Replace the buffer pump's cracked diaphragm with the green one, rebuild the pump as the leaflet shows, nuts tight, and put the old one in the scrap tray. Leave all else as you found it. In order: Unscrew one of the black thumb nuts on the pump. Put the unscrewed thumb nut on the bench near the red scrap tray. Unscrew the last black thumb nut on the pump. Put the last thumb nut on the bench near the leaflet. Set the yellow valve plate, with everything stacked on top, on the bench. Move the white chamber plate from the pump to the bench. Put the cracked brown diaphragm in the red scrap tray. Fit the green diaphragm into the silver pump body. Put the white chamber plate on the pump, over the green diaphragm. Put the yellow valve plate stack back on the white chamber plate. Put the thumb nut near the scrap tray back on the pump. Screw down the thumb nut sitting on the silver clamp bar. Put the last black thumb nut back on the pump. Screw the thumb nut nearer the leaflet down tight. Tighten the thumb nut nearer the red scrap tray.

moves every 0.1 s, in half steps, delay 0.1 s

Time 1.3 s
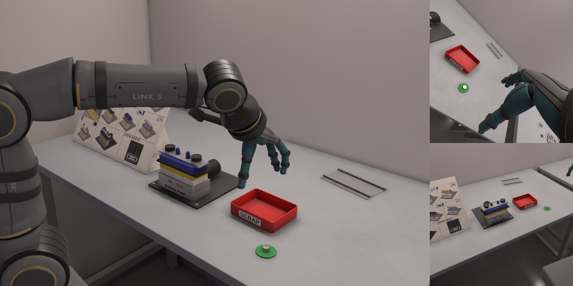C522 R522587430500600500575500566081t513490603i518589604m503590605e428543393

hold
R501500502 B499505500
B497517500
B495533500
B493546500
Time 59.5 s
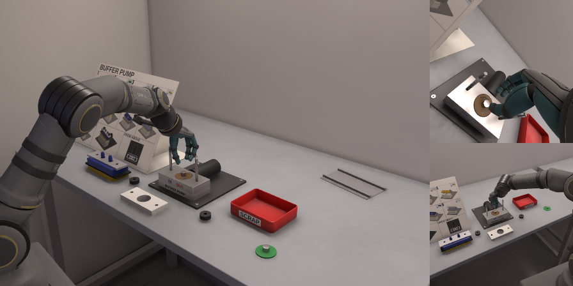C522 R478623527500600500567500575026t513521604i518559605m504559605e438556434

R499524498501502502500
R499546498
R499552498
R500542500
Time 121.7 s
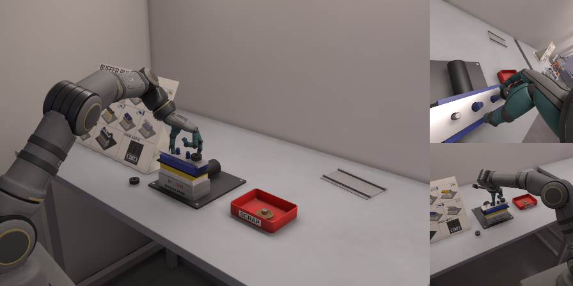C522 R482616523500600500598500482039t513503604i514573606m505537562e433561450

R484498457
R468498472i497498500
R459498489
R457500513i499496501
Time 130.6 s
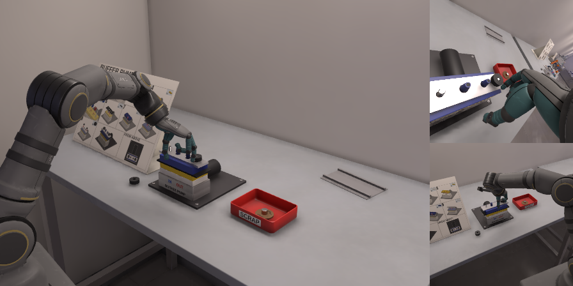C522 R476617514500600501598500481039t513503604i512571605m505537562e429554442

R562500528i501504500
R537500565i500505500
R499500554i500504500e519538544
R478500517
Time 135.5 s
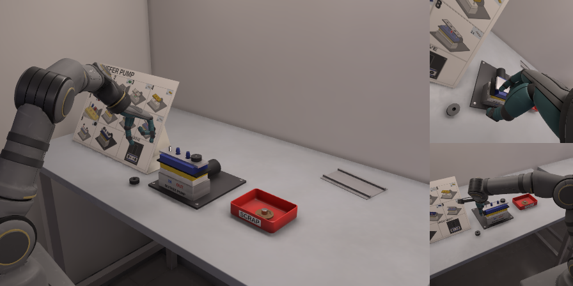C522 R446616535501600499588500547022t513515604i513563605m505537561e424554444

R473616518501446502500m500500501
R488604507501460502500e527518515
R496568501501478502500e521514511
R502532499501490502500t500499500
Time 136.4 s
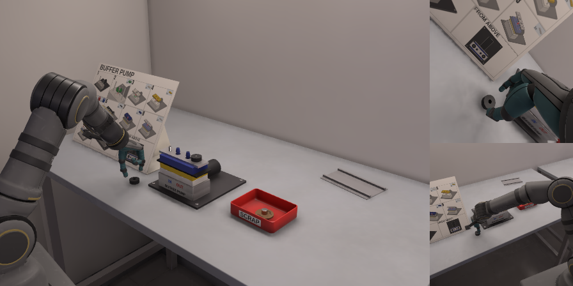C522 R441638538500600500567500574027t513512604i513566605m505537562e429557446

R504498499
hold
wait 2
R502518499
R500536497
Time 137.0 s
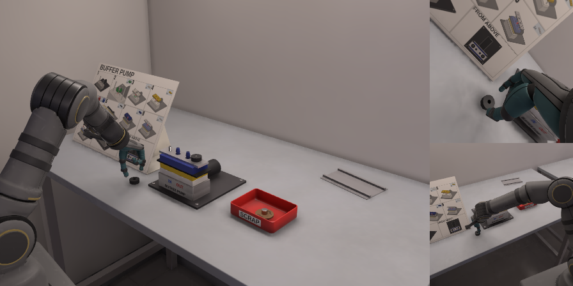C522 R441638538500600500567500574027t513512604i513566605m505537562e429557447

R500542497
R499534498
R502520499
hold
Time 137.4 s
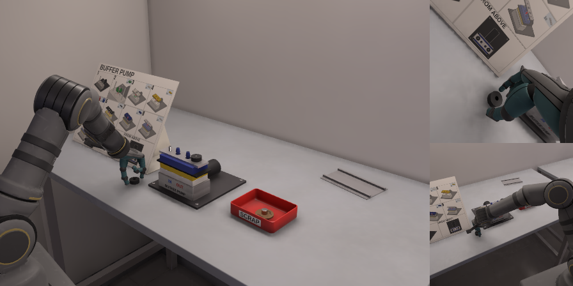C522 R441645538500600500567500574027t513512604i513566605m505537562e430559449

hold
Rt500503500i500497500
Rt500505500i500495500
Rt500505500i500495500
Rt500504500i500495500
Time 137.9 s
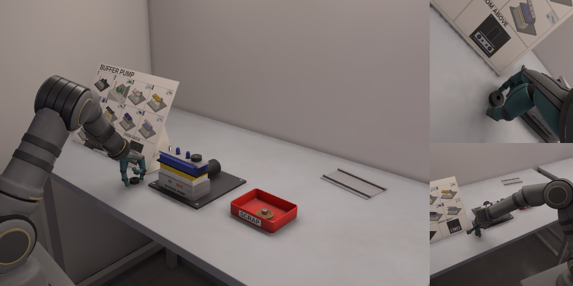C522 R441645538500600500567500574022t513515604i513563605m505537562e430559449

Rt500504500i500495500
Ri500495500
Rt500504500i500494500
Rt500504500i500494500
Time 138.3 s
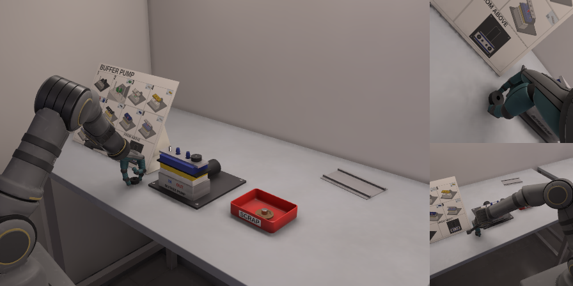C522 R441645538500600500567500574016t513519604i513558606m505537562e430559449

Ri500496499
Rt501511497i502489496m500500498
Rt502518494i503482493m500500497
Rt502520494i503481493
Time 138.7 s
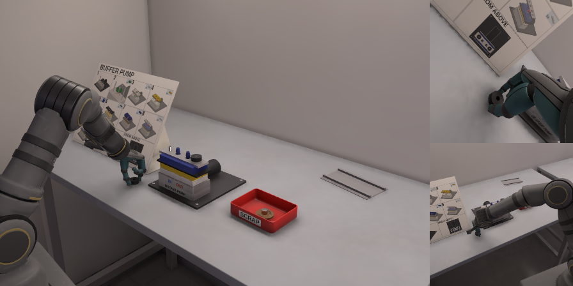C522 R441645538500600500567500574014t513520604i513556605m505537561e430559449

Rt502520494m500500497
Rm500500497
hold
Rm500500497
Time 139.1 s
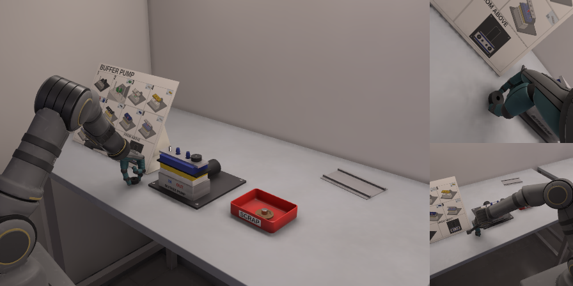C522 R441645538500600500567500574013t513520604i513555605m505537557e430559449

hold
hold
R502464499501490502500m500500498
R504428499501478502500
R509396498502462499500
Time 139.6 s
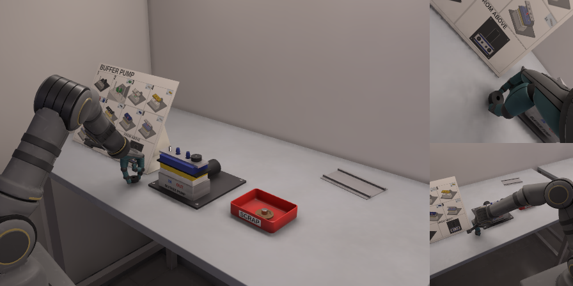C522 R441640538500600500563500578013t513520604i513555605m506537554e430557446

R516390498500450500500i503481494m500501498
R525388496500438500500e548496440
R536392495498432501500e571518448
R554400494500428500500
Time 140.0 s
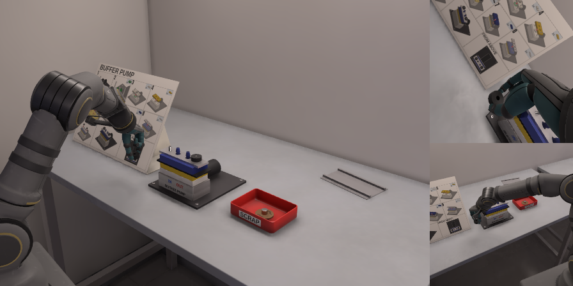C522 R445620538501600500531500595014t513521604i514555605m506538552e436555436

R571412493500428500500
R591438490501432502500
R603470486501438502500
R593508486500450503500
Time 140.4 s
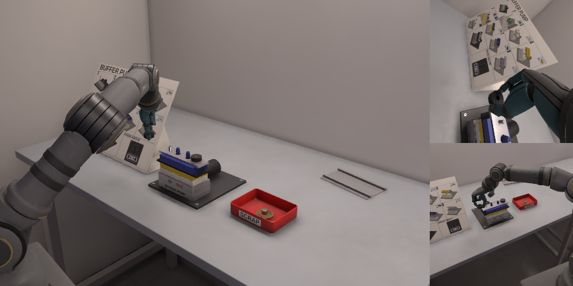C522 R459608536501600500489500599014t513521604i514555605m506538552e452567433

R571534491500462500500
R539532495500478500500
R516518498
hold
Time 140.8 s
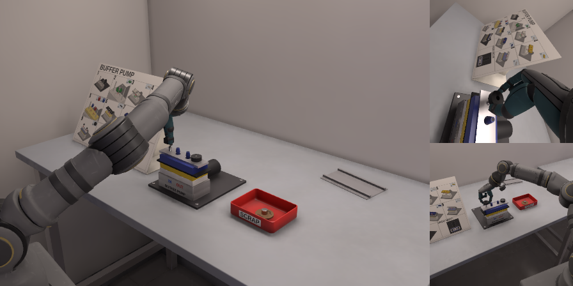C522 R468612535500600501472499596013t513521604i514555605m506538552e457575436

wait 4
R499498498
hold
Rt504520494
hold
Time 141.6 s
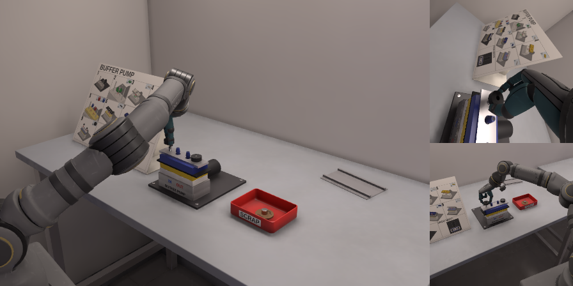C522 R468612535500600500472500596013t513521604i514555605m506538552e457575436

hold
R502500499
R503502500497500500500
R504504502
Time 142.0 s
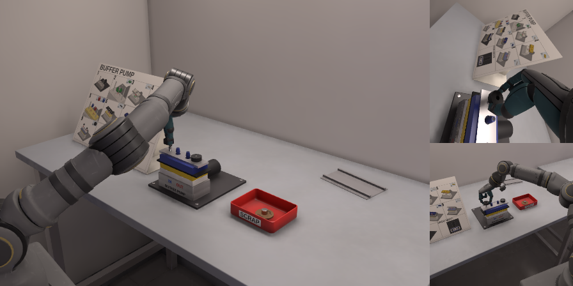C522 R468612535500600500472500596014t514521604i514555605m506538552e457575436

R503508500
R503510500
R502510499
R500510500
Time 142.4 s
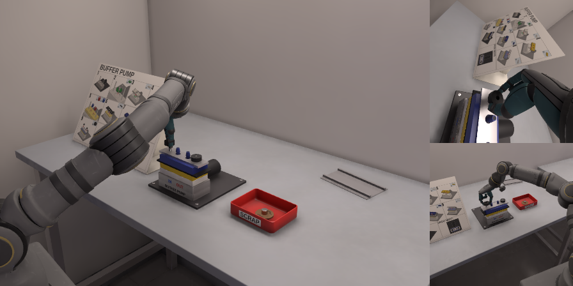C522 R469614535500600499472501596014t514521604i514555605m506538552e457576437

R500514500
R502498499
hold
hold
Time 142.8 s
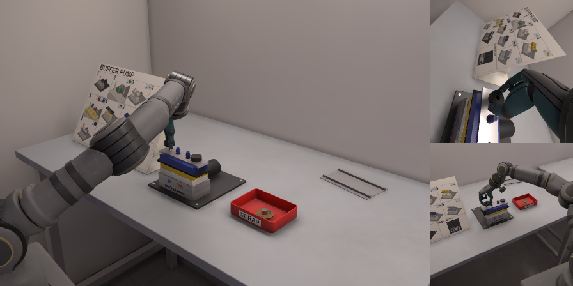C522 R469614535500600499472501596014t514521604i514555605m506538552e457576437

R500500500
hold
hold
R503502500
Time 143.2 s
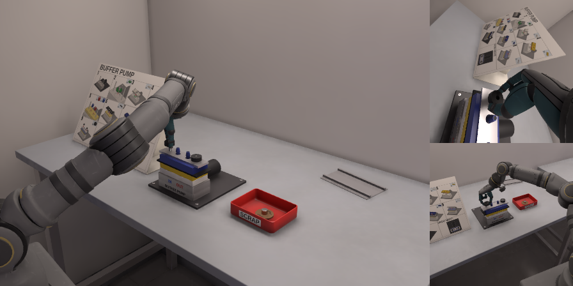C522 R469614535500600499472501596014t514520604i514555605m506538552e457576437

hold
R501502502
hold
R498502501
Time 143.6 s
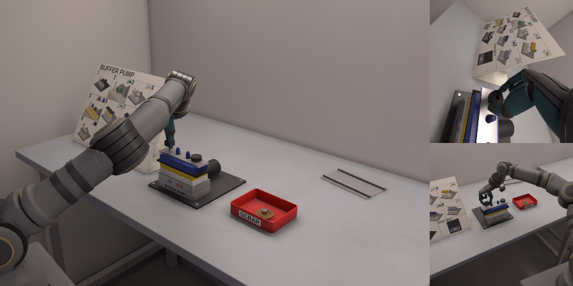C522 R469614536500600499472501596014t515520604i514555605m506538552e457576437

R496500498
hold
R499498496
R501498494
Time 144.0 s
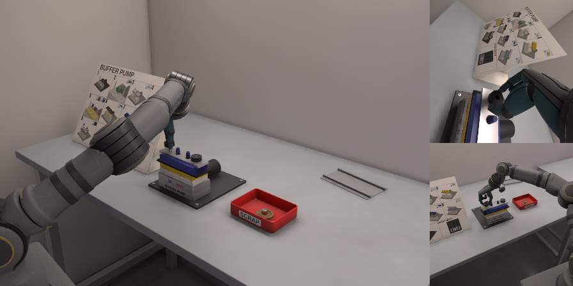C522 R468615536500600499472501596014t514521604i514555606m506538552e457576437

hold
R502498496
R503498498
hold
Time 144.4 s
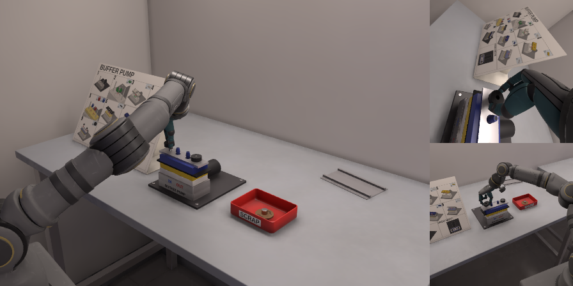C522 R469615535500600499472501596013t514521604i514556606m506538552e457576436

R504500499
hold
R503498500
R499498498
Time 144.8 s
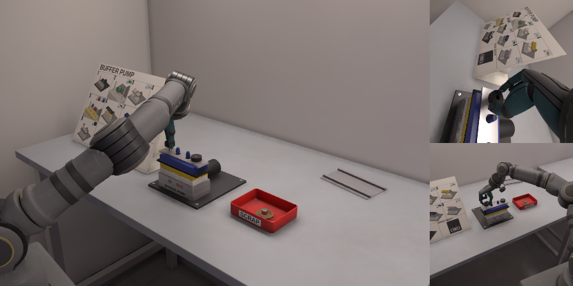C522 R469615535500600499472501596013t515521604i514556606m506538552e457576437

Rt501519494i502480492
hold
hold
hold
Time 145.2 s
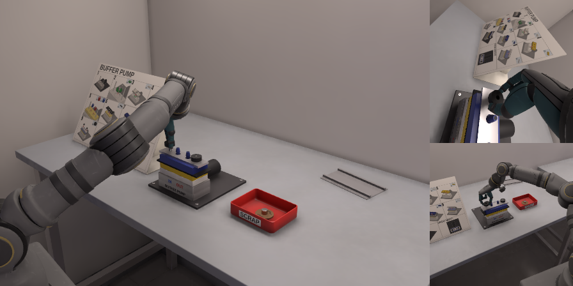C522 R469615535500600499472501596013t514521604i514556605m506538552e457576437

hold
R500500497
R502504499
R502506499
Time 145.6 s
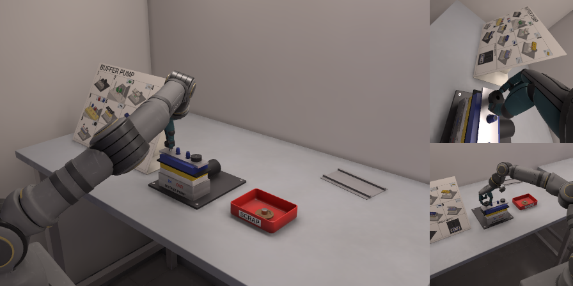C522 R469615535500600499472501596013t514521604i513556605m506538552e457576437

R502510499
R502512499
R502512499
R499508498
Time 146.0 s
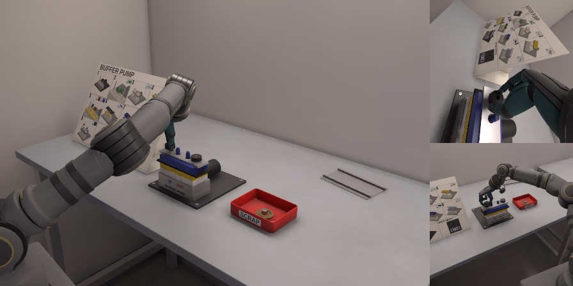C522 R469617536500600499472501596013t514521604i513556605m506538552e457576437

R500504497
R502498499
R502498499
hold
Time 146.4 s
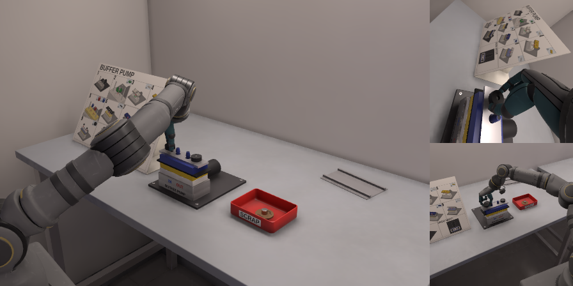C522 R469617536500600499472501596013t514521604i513556605m506538552e457576437

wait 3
R500500497500546500500
R500500497500590500500
R501502494499622498500
R501502494500628500500
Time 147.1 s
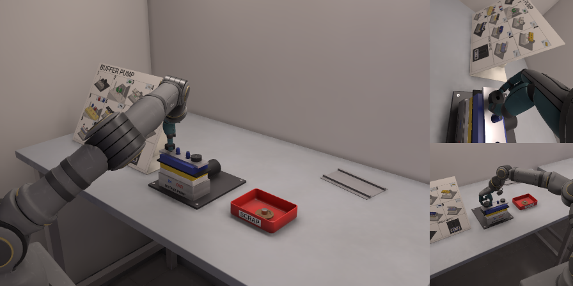C522 R469617535500600499506501600013t513521604i514556605m506538552e450565434

R501502494502630499500e395434538
R501500494502630499500
R501500494500630497500
R502500496500630497500
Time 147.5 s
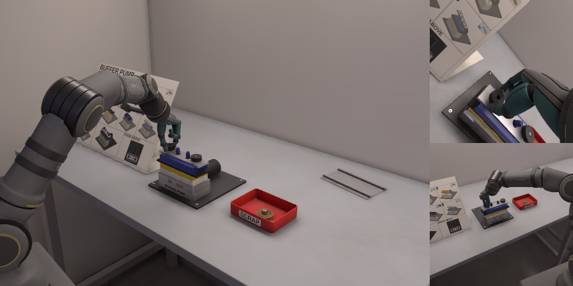C522 R469617535499600499576501565013t513522604i514556605m506538552e433557442

R502500496499630496500
R499502496498624497500t501514496i501485495
R499502496498586497500t500505499i500495499
R499502496499542498500t500501500i500501500
